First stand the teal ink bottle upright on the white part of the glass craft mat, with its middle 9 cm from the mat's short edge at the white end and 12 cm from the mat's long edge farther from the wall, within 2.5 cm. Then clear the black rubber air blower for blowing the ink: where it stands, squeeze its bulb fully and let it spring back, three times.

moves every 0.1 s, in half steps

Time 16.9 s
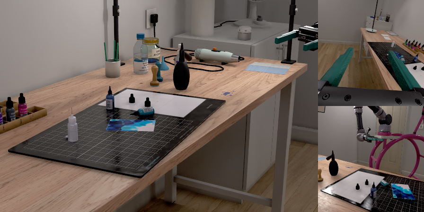C517 R594568616429507429429493570080e643466667

R500498498500500500462
R486502497502502496500
R462510496507504491500
R432520492513506485500
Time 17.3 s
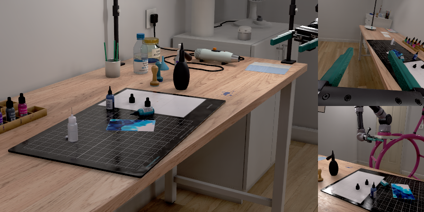C517 R589569616429512431430494571075e641465664

R408528491518508480500
R397530488521510474500
R392530492523512472500
R390532492523512472500
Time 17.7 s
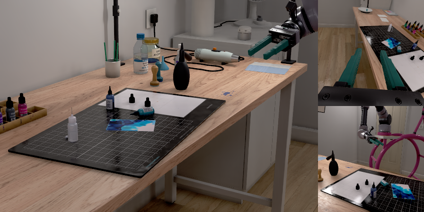C517 R568576615429533438433495574042e630460645

R390532492523512474500
R390534492523512474500e458494392
R392532492523512472500
R390532492523512472500
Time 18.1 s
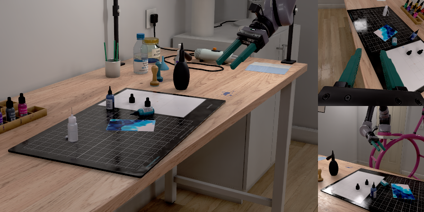C517 R545583613433555449438496578042e621459624

R394532496523514474500
R394532494525512474500
R394530494525512472500
R394530494525512472500e463556420
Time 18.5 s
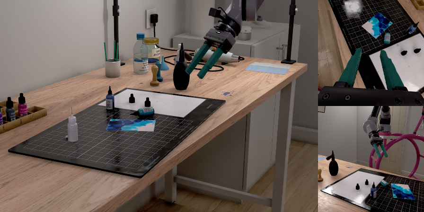C517 R524589612442573464443495582042e615465609

R394530496523512474500e460578414
R396530496523512474500
R398530498522512476500
R414524496520510480500
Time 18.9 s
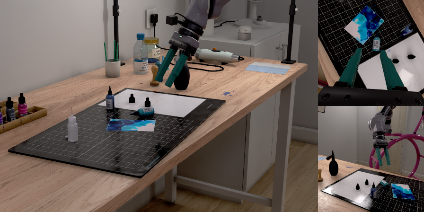C517 R502596611455587479448493585042e607484593

R438518498516508483500
R464510499511506491500
hold
R498498500
